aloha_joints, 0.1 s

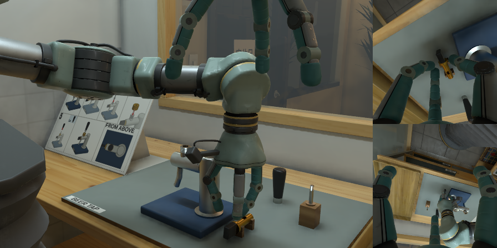R joints 112 34 -83 110 -111 126 124, 421 -139 350, 0 0 -100, 0 100 0, 142, tips 0 -82 147, 71 41 147, -71 41 147. L joints 76 8 -81 67 -142 111 129, 575 20 77, 0 0 -100, -29 96 0, 20, tips 0 37 147, 8 -4 147, -8 -4 147. Torso joints 380. Base. Camera 108 -437 379, 59 78 -21, 79 -61 1
[1.325, 0.141, -1.409, 1.165, -2.477, 1.936, 2.243, 0.14, 0.000, 0.037, 0.147, 0.008, -0.004, 0.147, -0.008, -0.004, 0.147, 1.948, 0.599, -1.457, 1.915, -1.938, 2.198, 2.171, 1.00, 0.000, -0.082, 0.147, 0.071, 0.041, 0.147, -0.071, 0.041, 0.147, 0.380, 0.000, 0.000, 0.000]

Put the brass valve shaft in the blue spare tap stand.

[1.291, 0.127, -1.418, 1.111, -2.476, 1.882, 2.188, 0.14, 0.000, 0.037, 0.147, 0.007, -0.004, 0.147, -0.007, -0.004, 0.147, 1.948, 0.599, -1.457, 1.915, -1.938, 2.198, 2.171, 1.00, 0.000, -0.082, 0.147, 0.071, 0.041, 0.147, -0.071, 0.041, 0.147, 0.380, 0.000, 0.000, 0.000]
